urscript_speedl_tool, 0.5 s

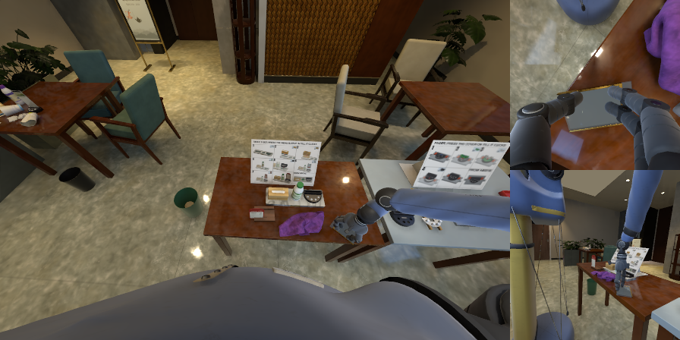R 484 951 285, 0 100 0, -52 0 85, 40, tips 0 -32 176, 15 31 178, -15 29 177. Base. Camera 1742, 0 80 60, 100 1 0

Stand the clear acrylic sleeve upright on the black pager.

speedl(in_tool([-0.042, 0.027, -0.023, -0.01, -0.01, -0.30]), a=5)
rq_move(188)
set_thumb([0.000, -0.006, 0.003])
set_index([0.000, 0.009, 0.003])
set_middle([0.000, 0.008, 0.002])
set_base([0.000, 0.000, 0.000])
